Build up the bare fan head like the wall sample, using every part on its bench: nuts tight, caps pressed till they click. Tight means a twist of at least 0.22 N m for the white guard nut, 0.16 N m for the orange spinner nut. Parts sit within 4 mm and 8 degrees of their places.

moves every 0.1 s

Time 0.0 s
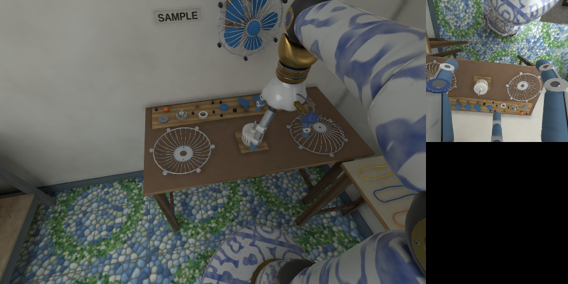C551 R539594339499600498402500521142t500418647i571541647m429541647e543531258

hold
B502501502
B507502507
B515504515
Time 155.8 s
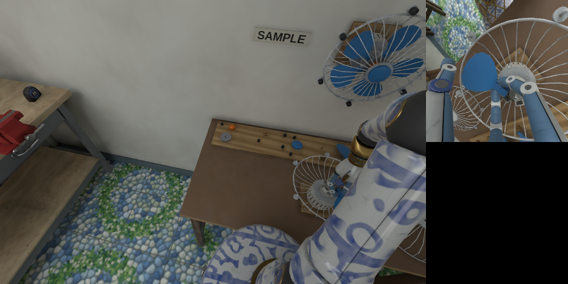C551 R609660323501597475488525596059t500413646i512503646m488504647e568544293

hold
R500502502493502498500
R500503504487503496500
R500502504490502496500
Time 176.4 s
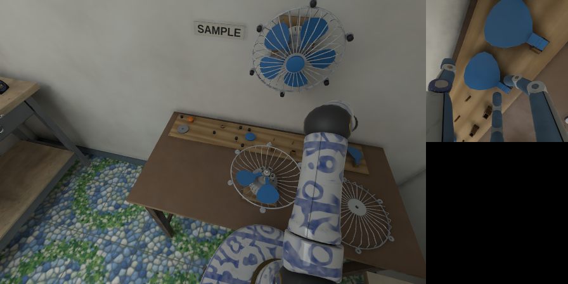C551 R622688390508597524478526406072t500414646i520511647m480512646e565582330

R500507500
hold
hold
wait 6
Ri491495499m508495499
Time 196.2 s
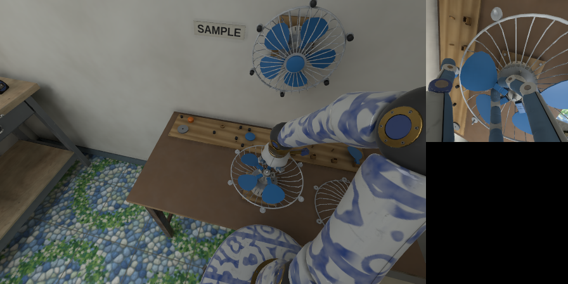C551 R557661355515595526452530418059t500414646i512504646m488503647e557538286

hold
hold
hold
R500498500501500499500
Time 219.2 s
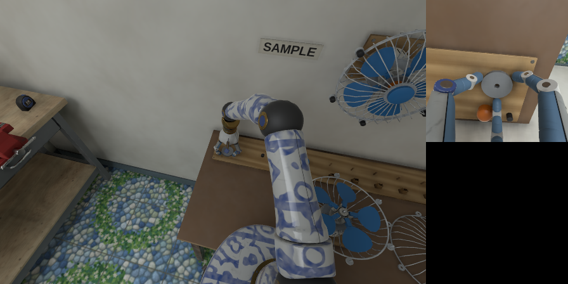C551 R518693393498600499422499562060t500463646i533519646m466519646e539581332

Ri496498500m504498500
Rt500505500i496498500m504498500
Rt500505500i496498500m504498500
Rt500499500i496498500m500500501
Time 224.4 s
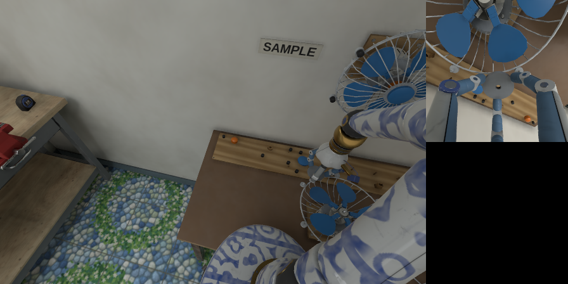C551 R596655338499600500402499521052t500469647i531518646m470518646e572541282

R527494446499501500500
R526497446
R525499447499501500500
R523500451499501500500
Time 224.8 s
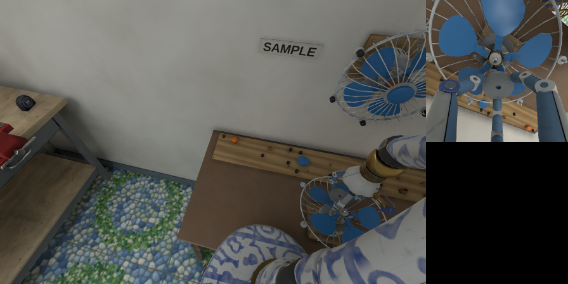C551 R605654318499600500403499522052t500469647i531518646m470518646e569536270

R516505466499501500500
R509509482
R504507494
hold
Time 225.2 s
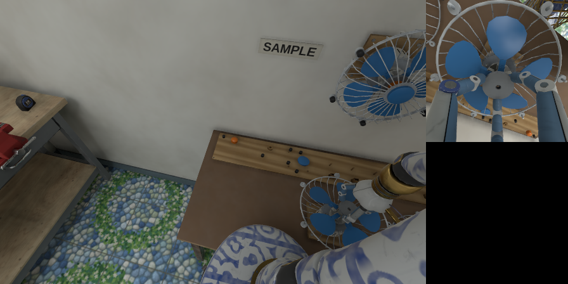C551 R610657308499600499403499523052t500469647i531518646m470518646e569536267

hold
hold
R499503501t500508497i488495497m510492497
R499505501
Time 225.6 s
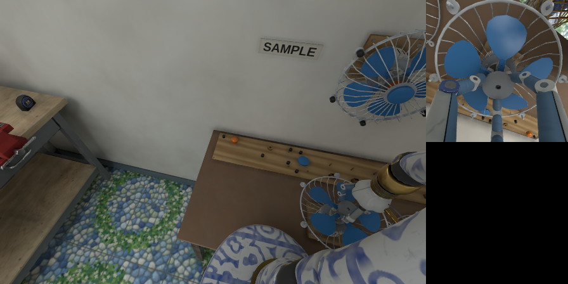C551 R610657309499600499403499523052t500469646i530518646m470518646e570536267

R500507501
R500507501
R500507500
R500507499
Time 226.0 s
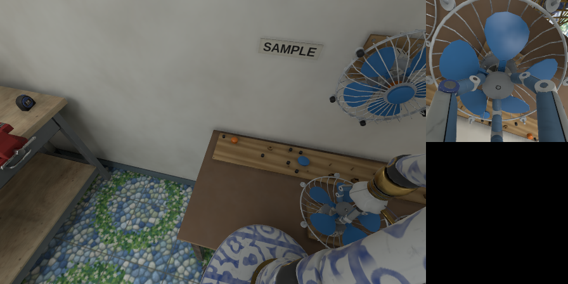C551 R610661309499600499403499523052t500469646i530518646m469517646e572537268

R500506499
R500504500
Ri490493497m512494497
hold
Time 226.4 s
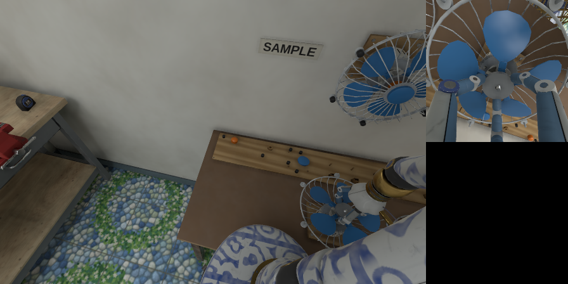C551 R610662309499600499403499523052t500469646i530518646m469518646e573538269

hold
R500501500
hold
R500501500500502500500
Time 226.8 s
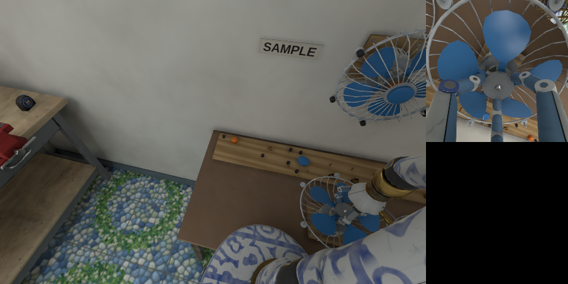C551 R610662309499600499403499524052t500469646i530518646m470518646e573538269

R500501500500503500500
hold
hold
hold
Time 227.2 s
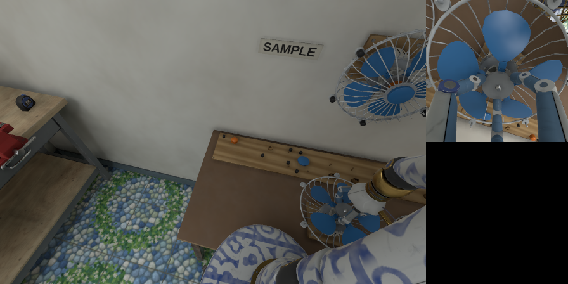C551 R610662309499600499403500526052t500469646i530518646m470518646e573538269

Rt500504499i494497499m506496499
Rt500501500i499500500m501500500
Rt500499500i501500500m499500500
Rt500498500i501501500m499501500
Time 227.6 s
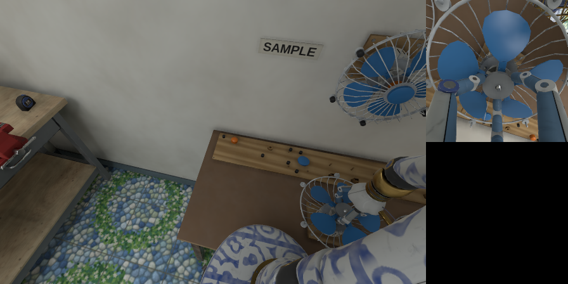C551 R610662309499600499403500526054t500468646i532518647m469519647e573538269

Rt500497500i502501500m498501500
Rt500497500i502501500m498501500
Rt500495500i503502500m497502500
Rt500495500i502501500m498501500
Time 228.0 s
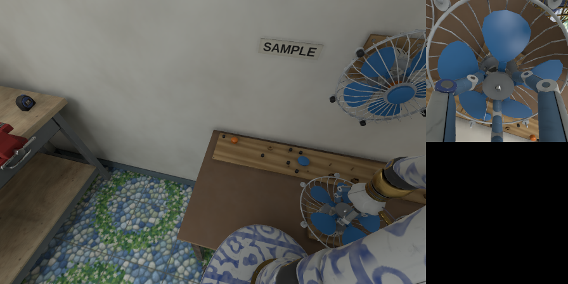C551 R610662308499600499403499526060t500464646i534520647m466520647e573538269

Rt500496500i501500500
hold
R500494500
R500485500
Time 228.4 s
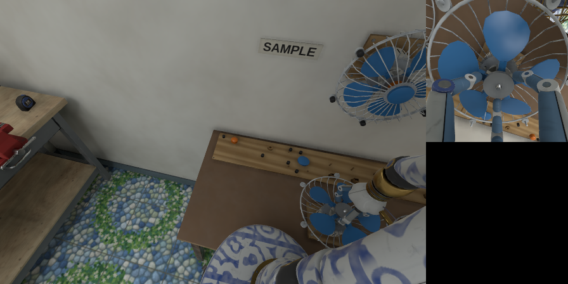C551 R610660308499600499403499526063t500461646i535520647m466520647e573537269

R494482507t500499500
R484486520
R476491533500499501500
R469495541
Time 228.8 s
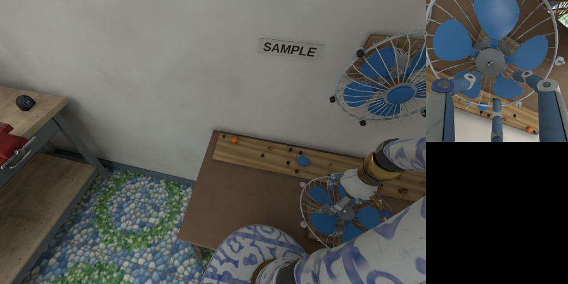C551 R602655318499600499403499525064t500460646i535520647m466520647e568536270

R465498544500499500500t500500501
R464500544500499500500
R464502542
R464503542
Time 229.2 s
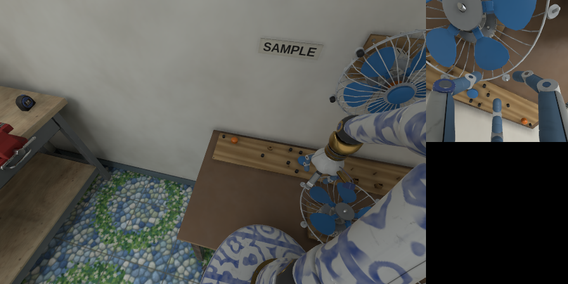C551 R587655337499600498403500524064t500460647i535520647m466520647e568538278

R462505542501499500500
R460507540
R460510539
R461514540500499501500
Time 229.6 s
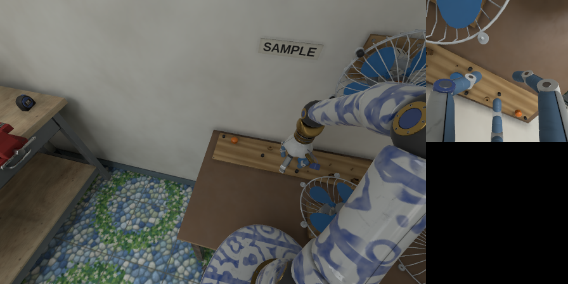C551 R570659355499600498403500523064t500460647i535520647m466520647e567543291

R462517541
R464518541
R464519541
R464521542501499500500
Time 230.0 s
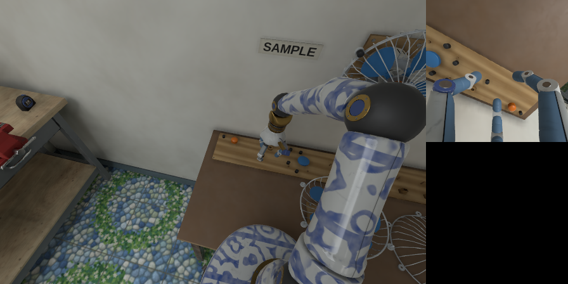C551 R556666370499600497403499523064t500460647i535520647m466520647e565553308

R465521543
R467519542
R469518541502499500500
R470521543
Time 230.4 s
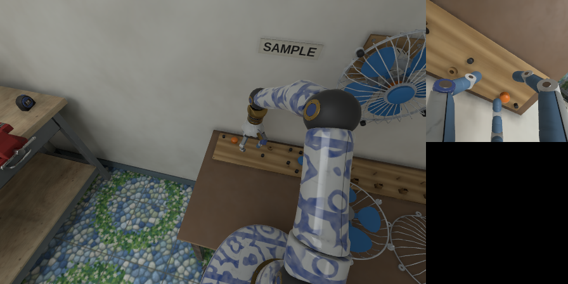C551 R539675391499600497402500521064t500460647i535520647m466520647e557567323

R472523545501499500500
R474522544
R479519536
R486516526
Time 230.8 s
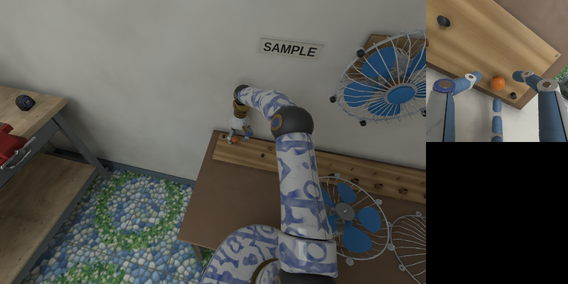C551 R529684407499600497402500521064t500460647i535520647m466520647e548587335

R493511516
R498505508
hold
R501499500
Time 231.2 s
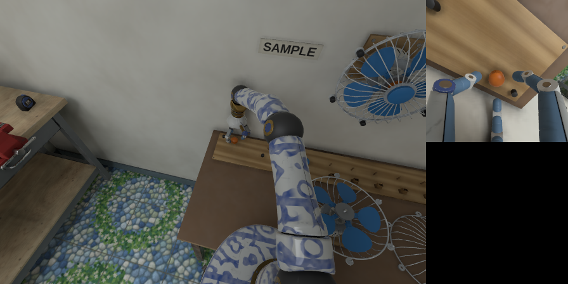C551 R528686410499600498402500521064t500460647i535520647m466520647e545594337

hold
R500504500t500505500i496498500m504497500
R500513500500499500500t500509498i490494498m510494498
R500516499t500502500i498499500m502499500
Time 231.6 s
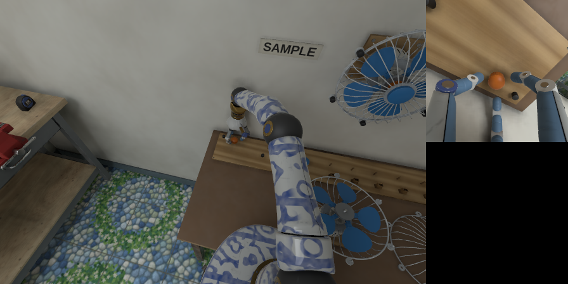C551 R528690410499600498402500520051t500466646i529517646m471517646e545595337

R500512499t500506498i493496498m507496498
R500506499t500498501i502501501m498501501
hold
hold
Rt500499500
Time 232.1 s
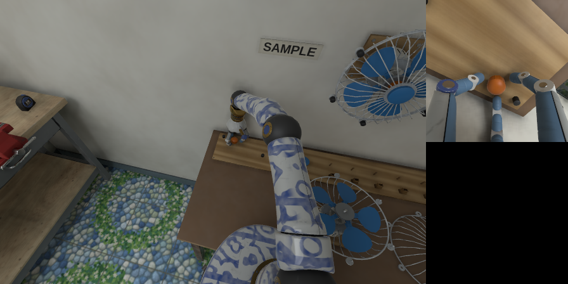C551 R528692410499600498402500520053t500465647i530517647m470517647e545597338

R500500500
Rt500505500i495498500m505497500
hold
Rt500505500i495498500
Rt500505500i496497500m505497500
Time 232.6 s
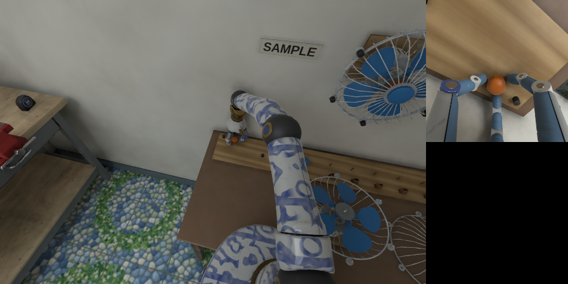C551 R528692410499600498402500520044t500470647i526515647m474515647e545597338

Rt500505500i496497500m505497500
Rt500505500i496497500m505497500
Rt500505500i495497500m505497500
Rt500505500i495498500m505497500
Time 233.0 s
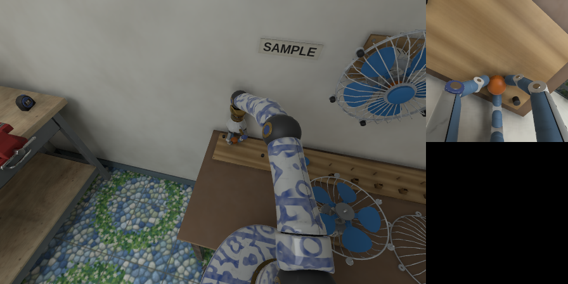C551 R528692410499600498402500520031t500476647i521512647m480512647e545597338

Rt500505500i495498500m505497500
Rt500504499i495497498m506497498
Rt500512494i485491492m516491491
Rt500519490i476486485m525485484
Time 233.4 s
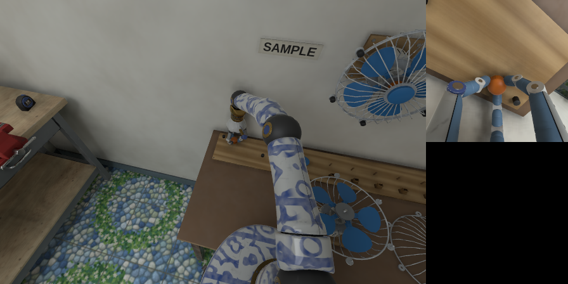C551 R528692410499600498402500520028t500478647i519511647m481511647e545597338

Rt500521489i474485483m527484482
Rm526485483
hold
Ri475487485
Rm525484483
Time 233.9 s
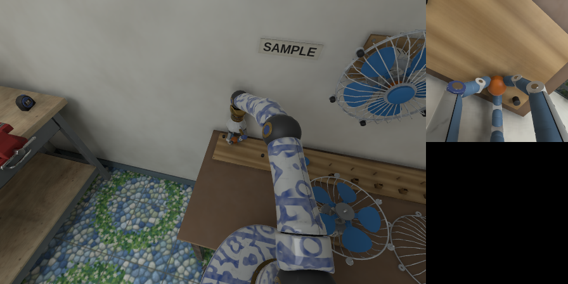C551 R528692410499600498402500520026t500479646i519510646m482511646e545597338

R502495498
R505486495
R514483484500498500500
R525486469500495500500
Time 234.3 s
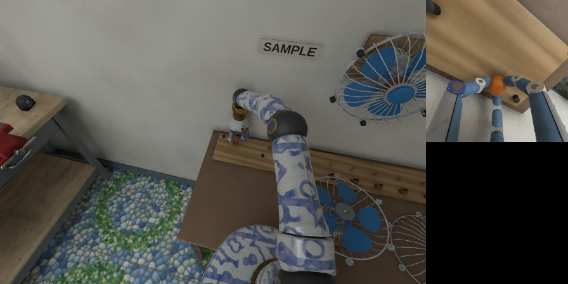C551 R530688407499600498402500519026t500479646i518510646m482511646e548590336

R533491458500493500500
R536494454500492500500e533460476
R536496452499492500500
R537497451499491500500
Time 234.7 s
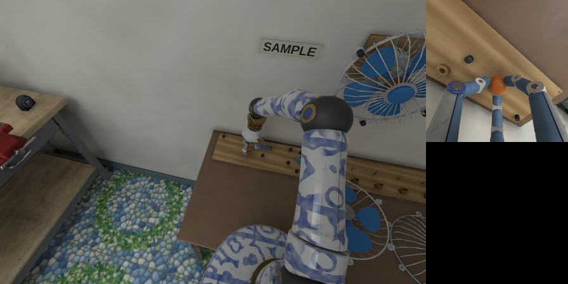C551 R545685388499600499400500508026t500479646i518510646m482511646e561572326

R536495453499491500500
R535489456499490500500
R534482458498490500500
R533477459498489500500
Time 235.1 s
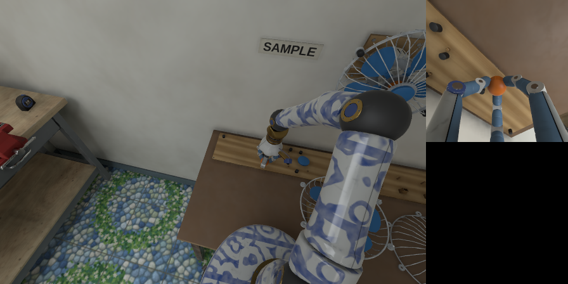C551 R560681369500600499400500494026t500479646i518510646m482511646e571560313

R533472461499488500500
R532466464499487500500
R531463468499485500500
R530461469499483500500
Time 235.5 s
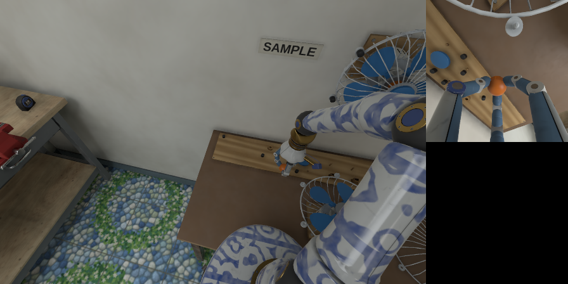C551 R572669355500600499403500478026t500479646i518510646m482511646e576548294

R531463468499482500500
R533469464499480500500
R535477460499480500500
R536484458499482500500
